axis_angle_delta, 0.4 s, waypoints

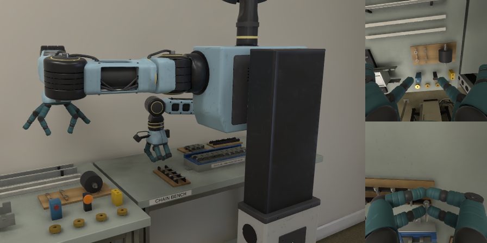R 390 118 40, 0 -5 -100, 100 1 0, 0, tips 19 -6 108, 19 7 108, -19 9 109, -19 -8 109. L 372 474 221, 0 0 -100, -11 -99 0, 112, tips 19 92 115, 19 -92 115, -19 -32 131, -19 31 132. Base. Camera -739 708 483, 83 -51 -22, -52 -85 1

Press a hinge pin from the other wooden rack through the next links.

right position: -1.6 -3.8 3.6; rotation: 0.01 0.02 1.00 19.1; thumb: 0.0 0.0 -0.1; index: 0.0 -0.1 -0.1; middle: 0.0 -0.3 -0.2; ring: 0.0 0.3 -0.2
left position: 0.0 0.0 0.0; thumb: 0.0 0.0 0.0; index: 0.0 0.0 0.0; middle: 0.0 0.0 0.0; ring: 0.0 0.0 0.0
base: 0.0 0.0 0.0
